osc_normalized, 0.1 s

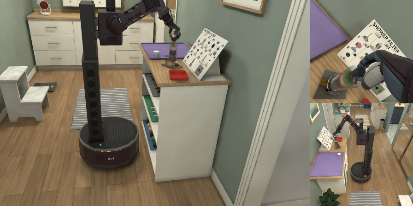R 484 -100 1071, -1 0 -100, 99 11 -1, 24, tips 14 23 104, 20 59 105, 5 60 105, -8 34 50, -18 33 45. Base. Camera -31 -1793 1463, 20 86 -46, 98 -21 5

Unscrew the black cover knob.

[-0.003, -0.003, 0.001, -0.013, 0.000, 0.280, 0.74, 0.001, -0.022, 0.007, 0.001, 0.011, -0.001, 0.005, 0.007, 0.000, 0.000, 0.000, 0.000, 0.000, 0.000, 0.000, 0.000, 0.000, 0.000]
